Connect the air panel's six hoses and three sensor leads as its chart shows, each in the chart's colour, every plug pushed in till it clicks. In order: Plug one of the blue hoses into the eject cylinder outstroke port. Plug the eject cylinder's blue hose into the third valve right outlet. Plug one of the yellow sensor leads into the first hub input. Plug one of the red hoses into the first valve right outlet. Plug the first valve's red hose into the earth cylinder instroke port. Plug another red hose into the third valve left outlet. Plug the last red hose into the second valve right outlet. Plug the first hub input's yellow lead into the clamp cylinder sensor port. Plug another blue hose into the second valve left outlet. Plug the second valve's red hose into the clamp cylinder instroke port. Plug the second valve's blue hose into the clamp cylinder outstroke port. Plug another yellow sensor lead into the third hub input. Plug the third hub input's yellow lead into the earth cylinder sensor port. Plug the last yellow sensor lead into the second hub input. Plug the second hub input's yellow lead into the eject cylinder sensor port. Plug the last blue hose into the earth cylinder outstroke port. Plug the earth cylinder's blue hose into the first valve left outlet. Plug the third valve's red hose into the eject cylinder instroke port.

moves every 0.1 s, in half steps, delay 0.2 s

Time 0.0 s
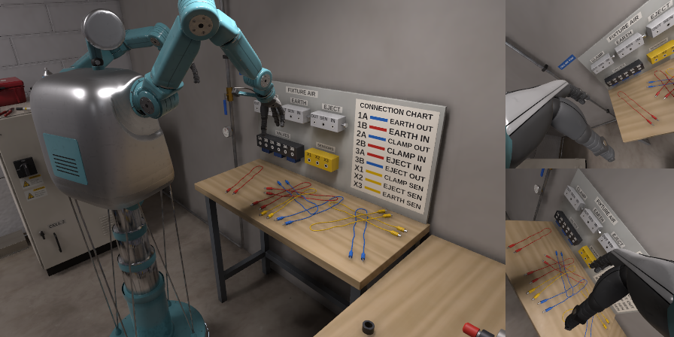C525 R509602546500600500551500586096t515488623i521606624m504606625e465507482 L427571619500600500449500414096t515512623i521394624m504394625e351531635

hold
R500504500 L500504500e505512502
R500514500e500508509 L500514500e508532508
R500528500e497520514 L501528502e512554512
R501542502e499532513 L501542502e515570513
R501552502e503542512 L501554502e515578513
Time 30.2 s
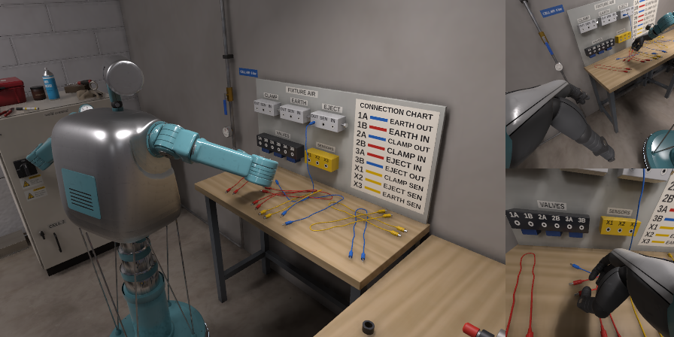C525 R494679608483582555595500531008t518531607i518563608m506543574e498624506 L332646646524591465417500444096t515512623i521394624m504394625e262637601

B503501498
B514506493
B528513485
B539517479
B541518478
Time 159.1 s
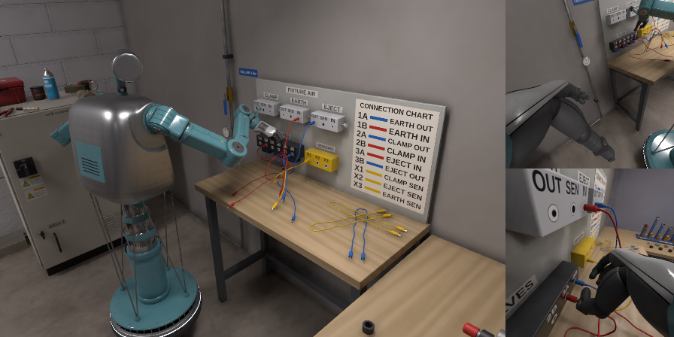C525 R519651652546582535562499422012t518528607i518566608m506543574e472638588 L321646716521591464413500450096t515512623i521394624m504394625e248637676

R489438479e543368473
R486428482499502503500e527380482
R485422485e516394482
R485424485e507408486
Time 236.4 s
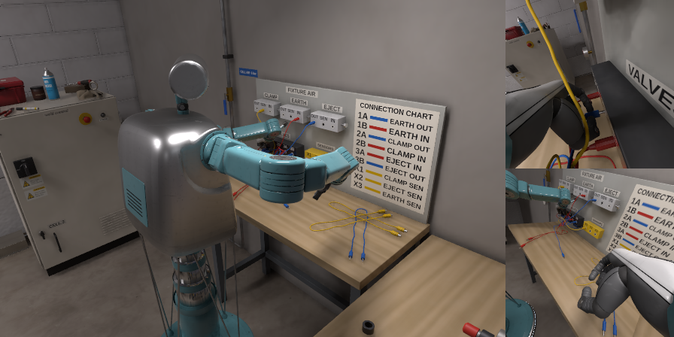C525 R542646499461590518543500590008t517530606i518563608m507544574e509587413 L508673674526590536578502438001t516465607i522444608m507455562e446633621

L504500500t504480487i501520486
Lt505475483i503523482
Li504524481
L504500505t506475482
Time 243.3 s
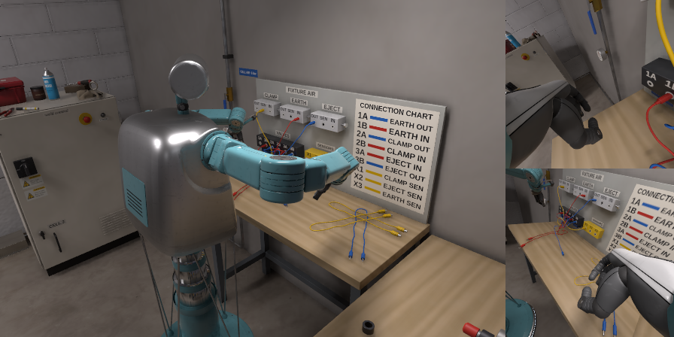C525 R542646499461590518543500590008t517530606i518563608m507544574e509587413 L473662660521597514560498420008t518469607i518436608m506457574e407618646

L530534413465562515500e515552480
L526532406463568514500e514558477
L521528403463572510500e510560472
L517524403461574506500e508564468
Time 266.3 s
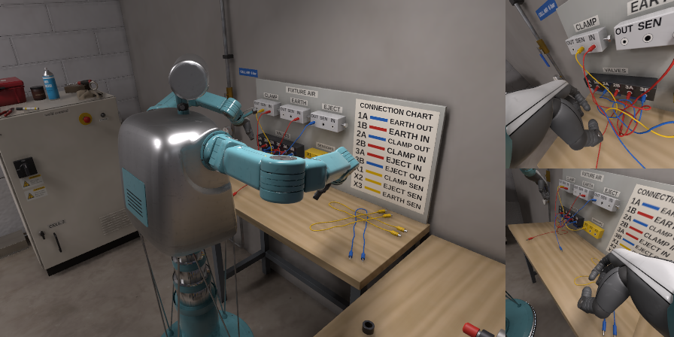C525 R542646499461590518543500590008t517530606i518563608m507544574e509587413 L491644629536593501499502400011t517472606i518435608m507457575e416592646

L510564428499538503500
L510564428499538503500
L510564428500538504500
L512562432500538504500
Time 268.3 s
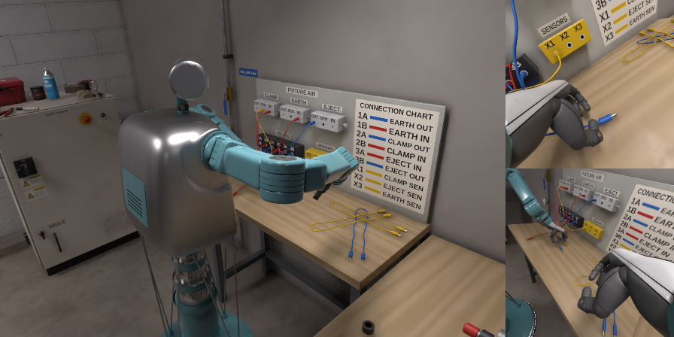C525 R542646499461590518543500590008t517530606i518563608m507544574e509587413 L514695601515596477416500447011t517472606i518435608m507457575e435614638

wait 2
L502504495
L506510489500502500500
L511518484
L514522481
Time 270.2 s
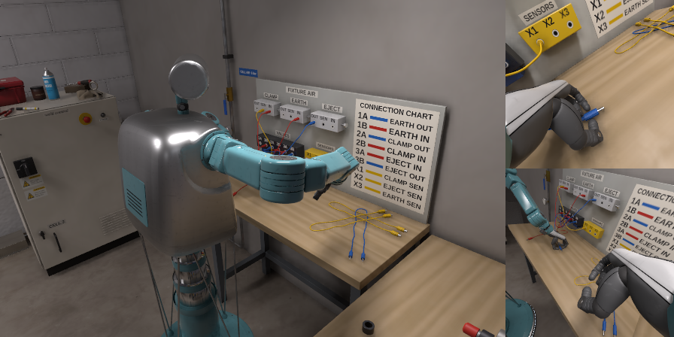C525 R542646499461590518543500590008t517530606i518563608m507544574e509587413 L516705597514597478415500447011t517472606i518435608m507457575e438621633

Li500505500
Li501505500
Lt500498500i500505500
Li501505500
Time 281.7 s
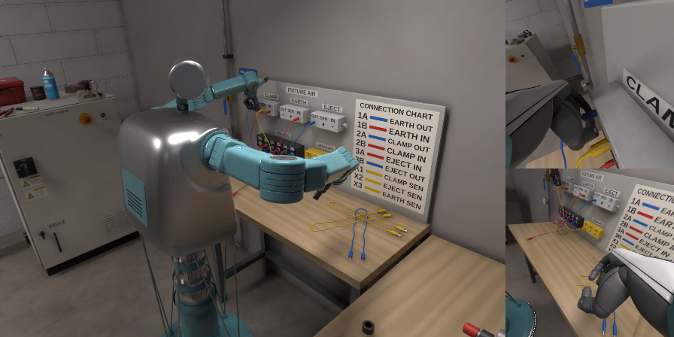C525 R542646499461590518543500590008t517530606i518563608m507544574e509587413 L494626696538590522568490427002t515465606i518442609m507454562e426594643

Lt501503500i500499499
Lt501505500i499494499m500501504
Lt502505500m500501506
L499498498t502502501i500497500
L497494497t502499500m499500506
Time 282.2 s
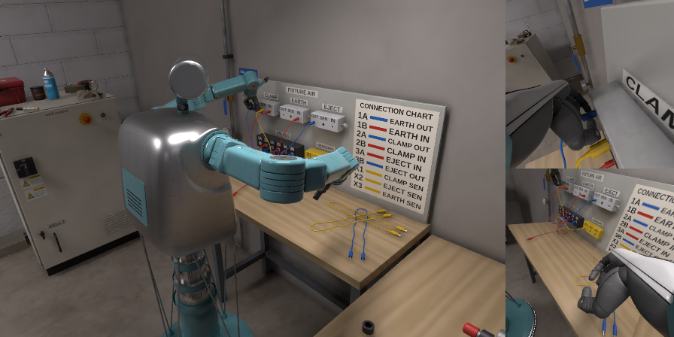C525 R542646499461590518543500590008t517530606i518563608m507544574e509587413 L494626697538590522568490427009t516470605i518437607m507456566e426594643

L493488494m499500505
L490482491t501499500m500501505
L483480486500502500500t500500501
L479480481500508500500
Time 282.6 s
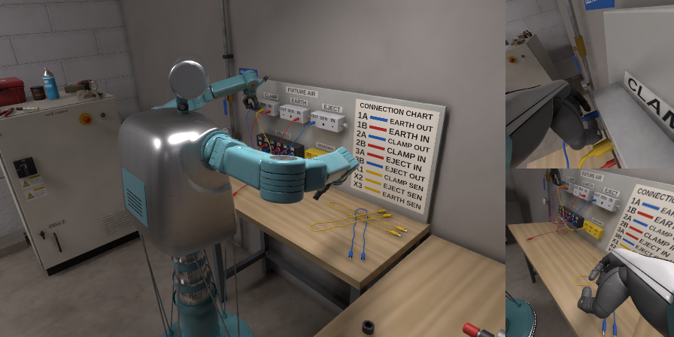C525 R542646499461590518543500590008t517530606i518563608m507544574e509587413 L493624695538590522568490427008t518469606i518437608m506456572e425594644

L474486476500514500500m500500501e454492514
L469492474501520502500
L466502471501528502500
L462510469501534502500
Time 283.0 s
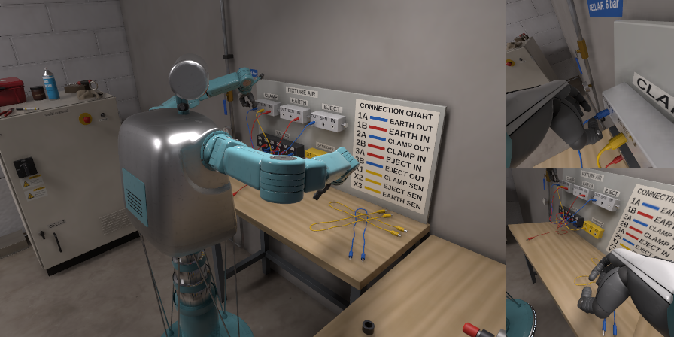C525 R542646499461590518543500590008t517530606i518563608m507544574e509587413 L488621691539590520561491421008t518470607i518437608m506457574e415592646

L459516466500536500500
L458516464500538500500
L460518463501538502500
L460518463501540502500
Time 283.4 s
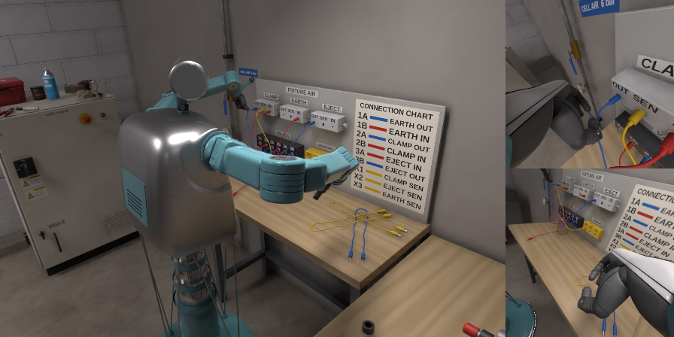C525 R542646499461590518543500590008t517530606i518563608m507544574e509587413 L480623683543590510539492408008t518470607i518437608m506457574e398596648

L460518463500540500500
L458518464500538500500
L460518463500538500500
L461518465502538499500
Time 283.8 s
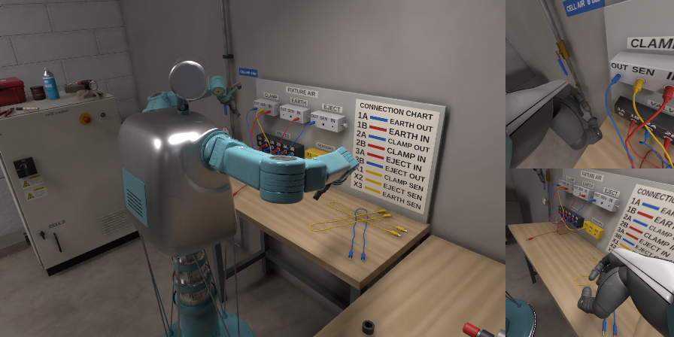C525 R542646499461590518543500590008t517530606i518563608m507544574e509587413 L471627675543590499511493401008t518470607i518437608m506457574e382598646

L461518465502538499500
L461518465500540500500
L461518465500540500500
L460518463500538500500
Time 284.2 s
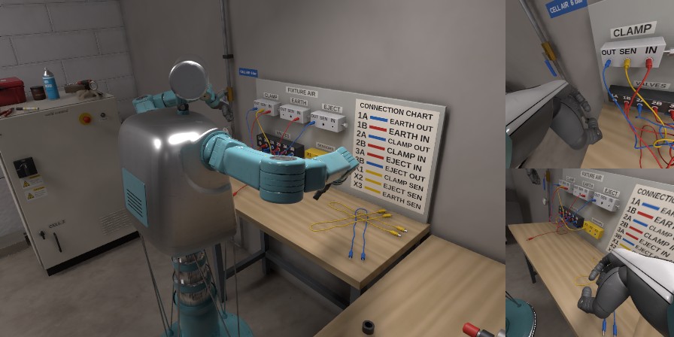C525 R542646499461590518543500590008t517530606i518563608m507544574e509587413 L463631667542590488483495402008t518470607i518437608m506457574e366599641

L460518463502538499500
L461518465502538499500
L461518465500538500500
L462518464500540500500
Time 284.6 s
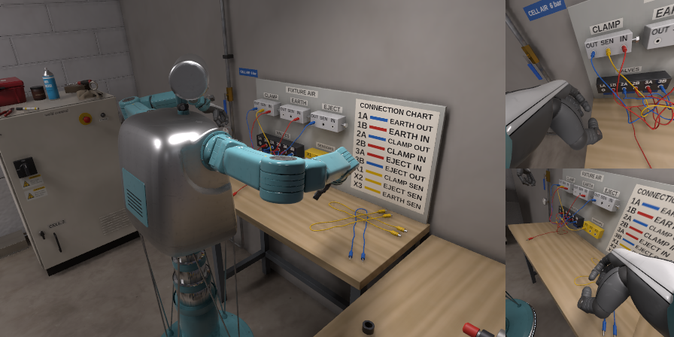C525 R542646499461590518543500590008t517530606i518563608m507544574e509587413 L454635659537590479457497410008t518470607i518437608m506457574e354599634

L462516462502540499500
L462516462502538499500e463500466
L460518463500538500500e469504468
L462518464500540500500e473506473
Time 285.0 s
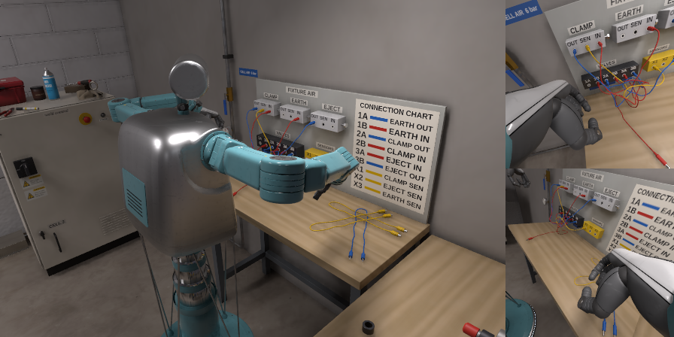C525 R542646499461590518543500590008t517530606i518563608m507544574e509587413 L446638651530590470433498425008t518470607i518437608m506457574e345598626

L462518464501540497500
L462518464501540497500
L462520462500538500500
L463518466500536500500
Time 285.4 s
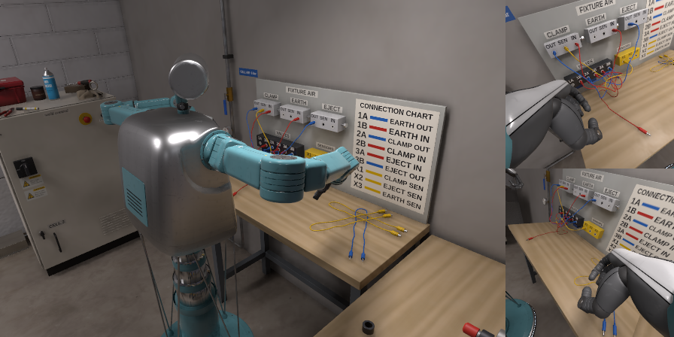C525 R542646499461590518543500590008t517530606i518563608m507544574e509587413 L438642643522590463415499447008t518470607i518437608m506457574e340598620

L469514470502532499500
L474512474502528499500
L480508480500520500500
L488506488498514501500
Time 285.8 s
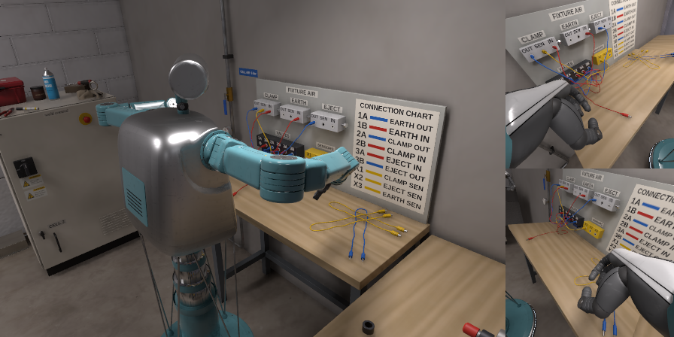C525 R542646499461590518543500590008t517530606i518563608m507544574e509587413 L431645636514591460405500468008t518470607i518437608m506457574e337599617

L493504494
L497502499500504500500
hold
hold
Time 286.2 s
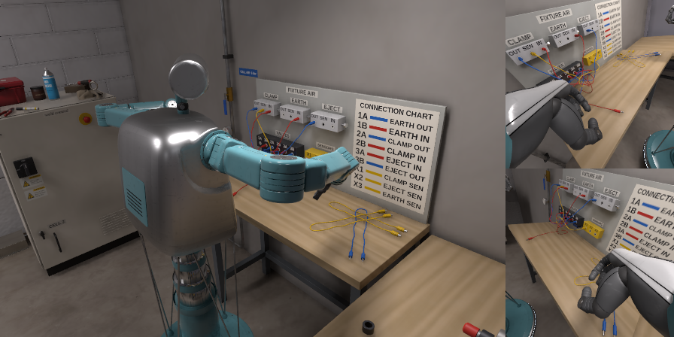C525 R542646499461590518543500590008t517530606i518563608m507544574e509587413 L429646634511590459403500475008t518470607i518437608m506457574e337599616

hold
B501503507
B504508522
B508515539
B511520553
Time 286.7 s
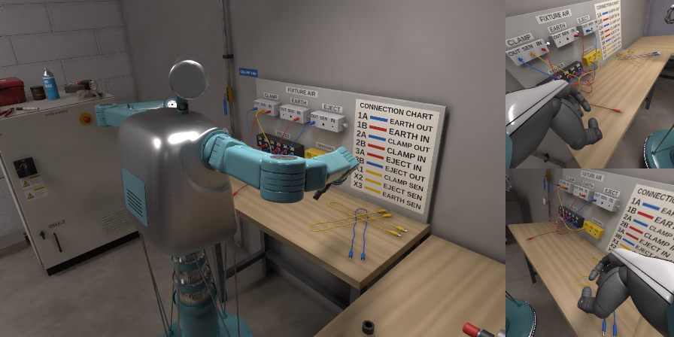C525 R542646501461590518542500591008t517530606i518563608m507544574e511587417 L427646635511591459404500473008t518470607i518437608m506457574e334599615

L499502503 B512523560
B511523560
B510520552
B507514538
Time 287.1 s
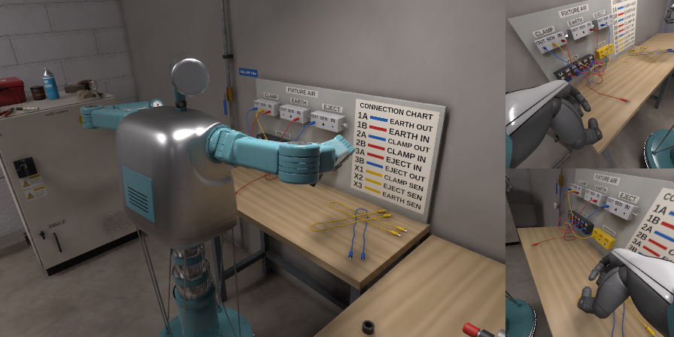C525 R540646530459590511527500596008t517530606i518563608m507544574e524587443 L405646643518591461409500458008t518470607i518437608m506457574e316599608

B504506519
L503498497
hold
hold
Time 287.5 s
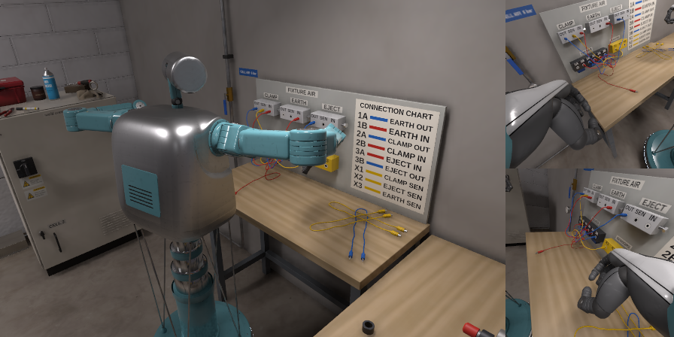C525 R537646547458590507517501599008t517530606i518563608m507544574e529587455 L392646647522590463414500450008t518470607i518437608m506457574e308599604

hold
hold
hold
hold
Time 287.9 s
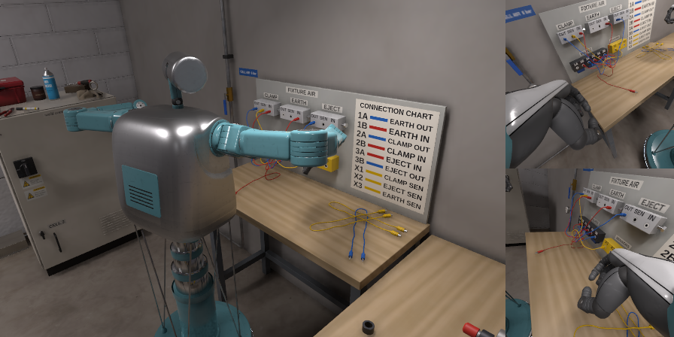C525 R537646546458590507518500598008t517530606i518563608m507544574e528587455 L393646646521591463413500450008t518470607i518437608m506457574e309599605

hold
Re498510496
Re501522497
Rt500497500i499504500
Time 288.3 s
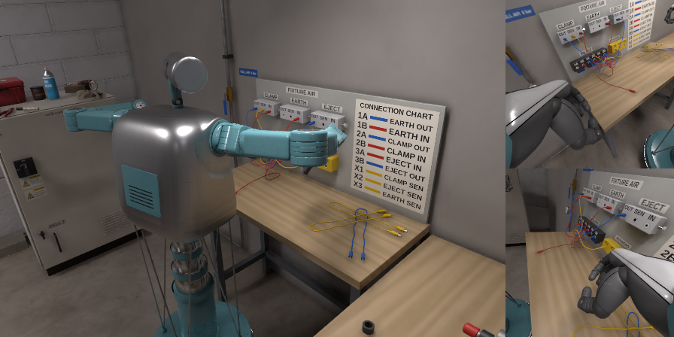C525 R537646546458590507518500598008t517530606i518563608m507544574e528587454 L393646646521591463413500450008t518470607i518437608m506457574e309599605

R504502498500504500500
R508508499500510500500
R514510498500516500500i500501500
R520514496501520502500
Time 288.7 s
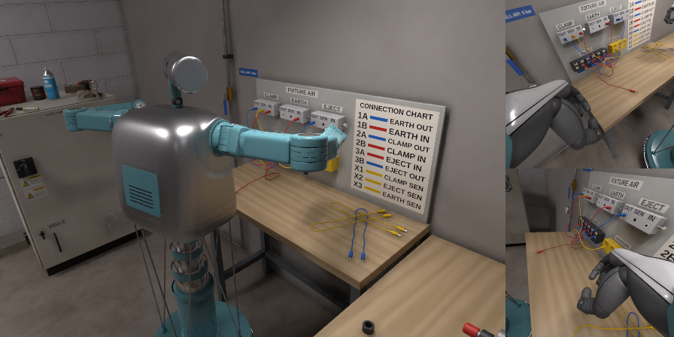C525 R538646546458590508520500598012t517528606i517566608m507544574e528589454 L393646646521591463413500450008t518470607i518437608m506457574e309599605

R525518493501528502500
R530522493501534502500
R534522494501538502500
R534524494501538502500e491490495
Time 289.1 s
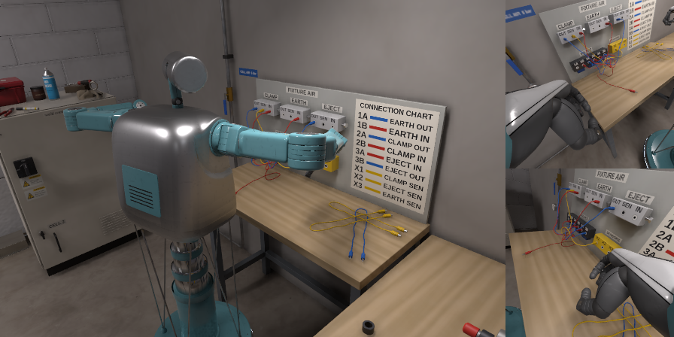C525 R543650546459590516536500593013t517528606i517567608m507544574e526587452 L393646646521591463413500450008t518470607i518437608m506457574e309599605

R534524494501538502500
R534524494503540501500
R535526491502540499500
R534524492500538500500
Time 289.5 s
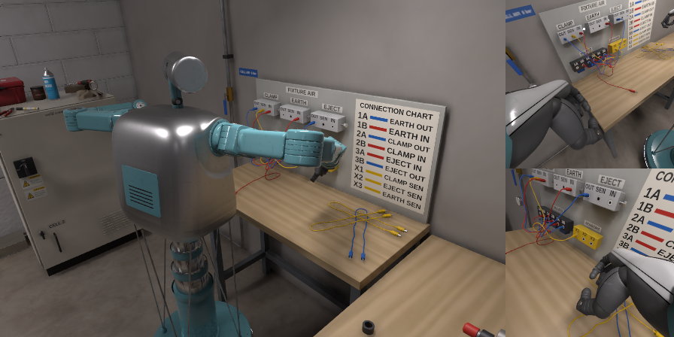C525 R550655545463589527560501580013t517528606i517567608m507544574e525584452 L393646646521591463413500450008t518470607i518437608m506457574e309599605

R530522493501534502500e511474519
R524518496503530501500e503504503
R526518495503532501500e495538485
R533520495503536501500
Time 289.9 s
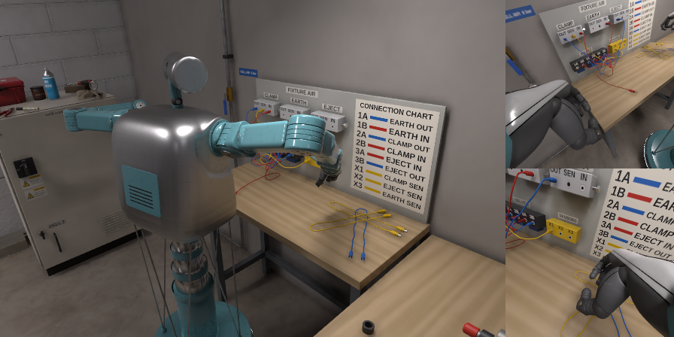C525 R557660544471588537579501562013t517528606i517567608m507544574e526580455 L393646646521591463413500450008t518470607i518437608m506457574e309599605

R536522497503540501500
R537522499502540499500
R536520502502540499500
R537518504502540499500
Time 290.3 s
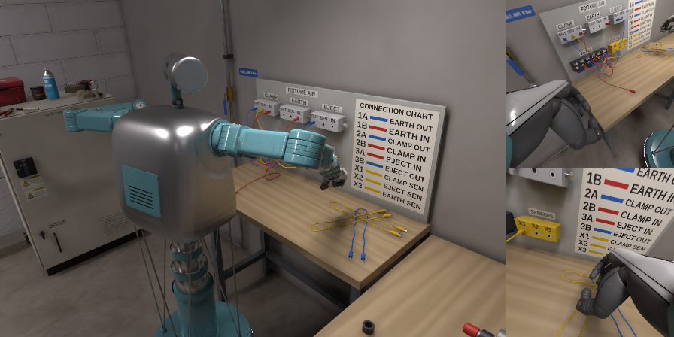C525 R564664543480587545592500539013t517528606i517567608m507544574e526592451 L393646646521591463413500450008t518470607i518437608m506457574e309599605

R538516507502540499500
R537516510502540499500
R535516511503540501500
R535516511503540501500
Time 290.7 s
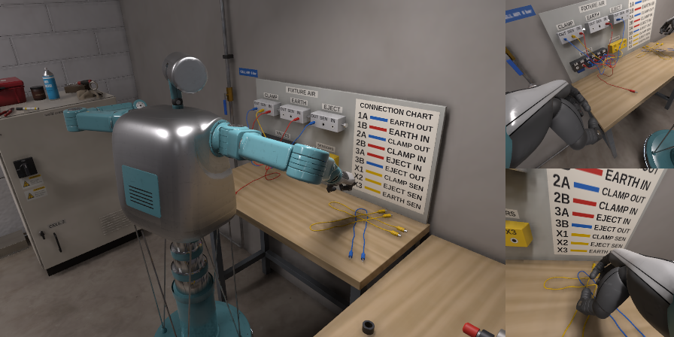C525 R572668545494587550599500512013t517528606i517567608m507544574e530599454 L393646646521591463413500450008t518470607i518437608m506457574e309599605

R535516511502538499500
R535516511502538499500
R535516511502540499500
R536516513502540499500
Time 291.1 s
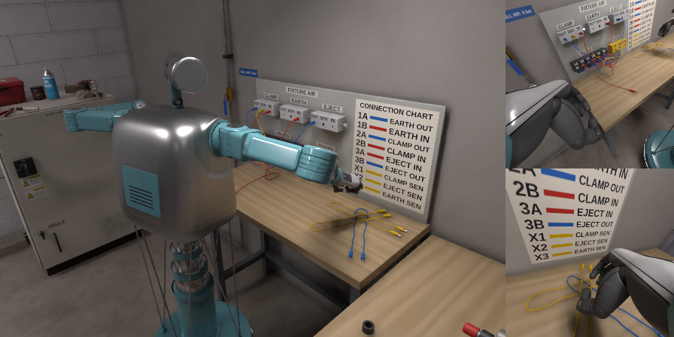C525 R580671547508586551599500484013t517528606i517567608m507544574e537602462 L393646646521591463413500450008t518470607i518437608m506457574e309599605

R536516513502540499500
R536518513501540497500
R536518513501538497500
R536516513502538499500
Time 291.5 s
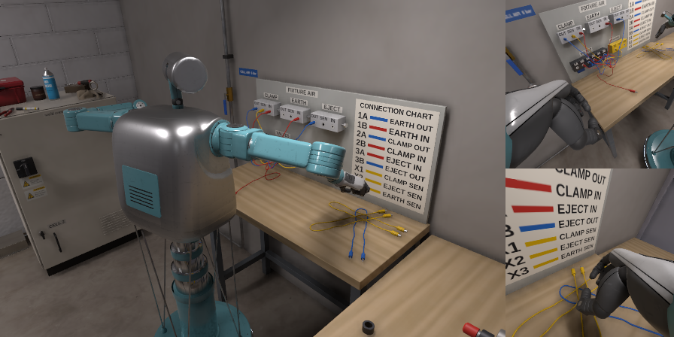C525 R588674549523585548590500456013t517528606i517567608m507544574e545603474 L393646646521591463413500450008t518470607i518437608m506457574e309599605

R536514513502540499500
R536516513501540497500e525506572
R534518513501538497500
R537514514501538497500
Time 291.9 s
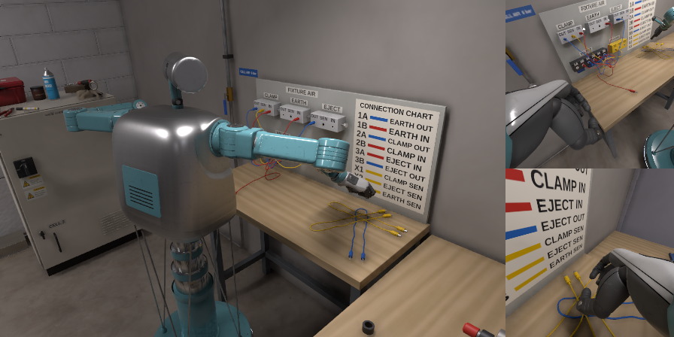C525 R596678551536584541574500433013t517528606i517567608m507544574e551605488 L393646646521591463413500450008t518470607i518437608m506457574e309599605

R536516513501540497500
R537516514501538497500
R535518515501536497500e500538561
R532524512499532498500e495550553
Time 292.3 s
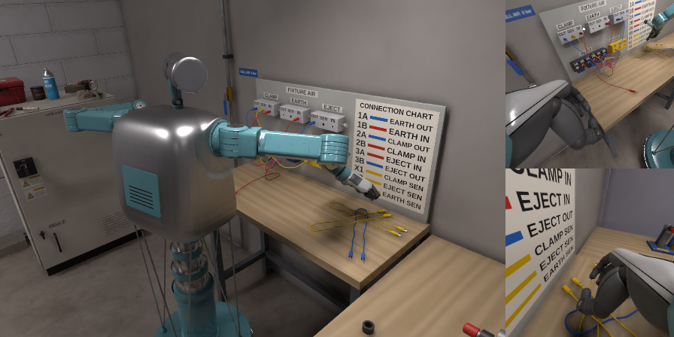C525 R605681554548583529552500415013t517528606i517567608m507544574e553608503 L393646646521591463413500450008t518470607i518437608m506457574e309599605

R525532507500528500500e491552550
R520536506502520499500e490544542
R513540505501514497500e488538533
R505540502e491530524
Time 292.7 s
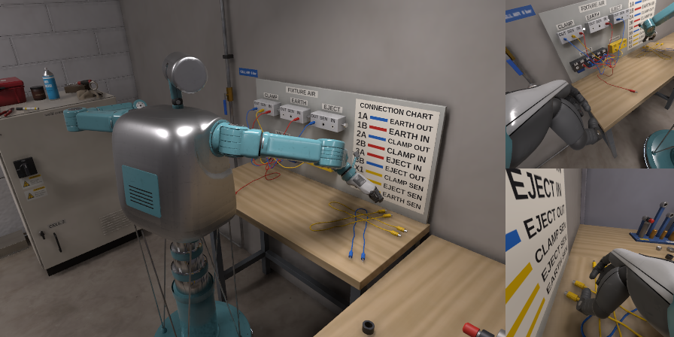C525 R611687556554582518532500405013t517528606i517567608m507544574e552618513 L393646646521591463413500450008t518470607i518437608m506457574e309599605

R503534501500502500500e491524515
R502524499e492518508
R500514500500500500500
hold
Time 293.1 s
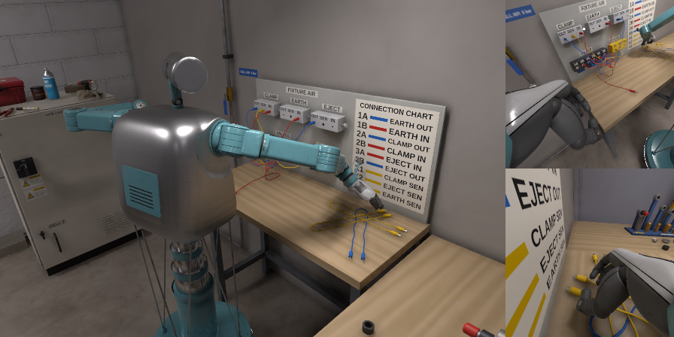C525 R613694556555582516527500404013t517528606i517567608m507544574e550624517 L393646646521591463413500450008t518470607i518437608m506457574e309599605

hold
hold
R499508498
R499516498
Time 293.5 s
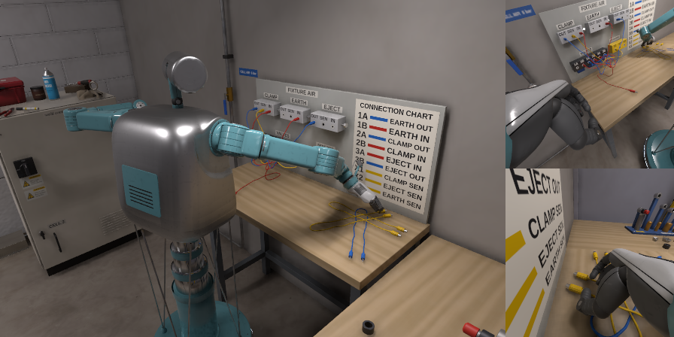C525 R612696556555582516527500404013t517528606i517567608m507544574e550624517 L393646646521591463413500450008t518470607i518437608m506457574e309599605

R501526497
R502530499500498500500
R500530500
R502526499
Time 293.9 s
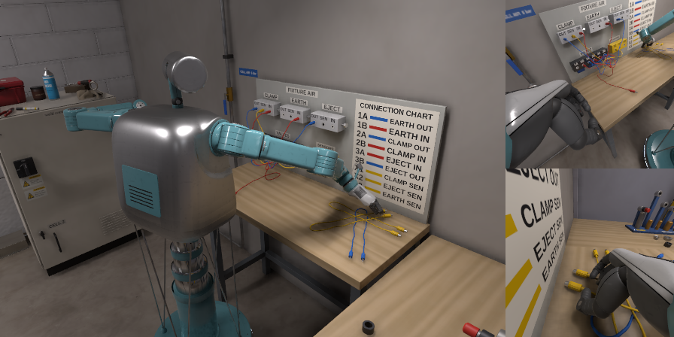C525 R613700556555582516528500404013t517528606i517567608m507544574e549627518 L393646646521591463413500450008t518470607i518437608m506457574e309599605

R510518502
R516510506
R520506506
R523506507m499500501
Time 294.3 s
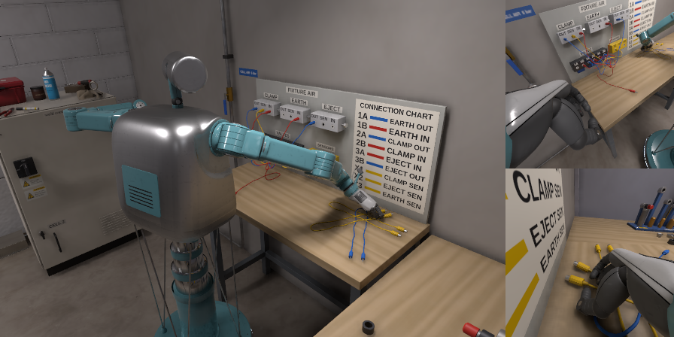C525 R614704556555582516528500404013t517528606i517567608m507544574e547629522 L392646646521591463413500450008t518470607i518437608m506457574e309599605

R520506506
R513506505
R508504503
hold
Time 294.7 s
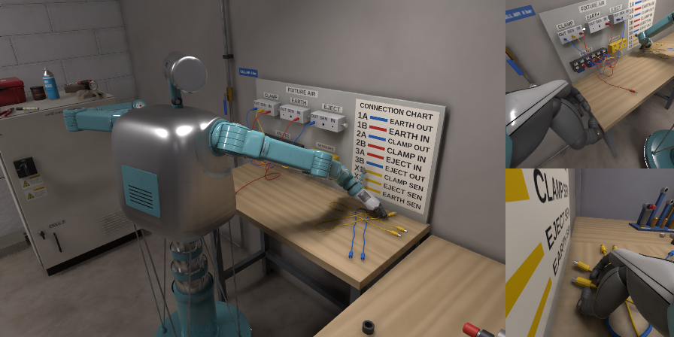C525 R618704557555582516528500404012t517528606i518566608m506544575e546630525 L392646646521591463413500450008t518470607i518437608m506457574e309599605

Rt500499501
hold
hold
R503504501
R505504502t500498501
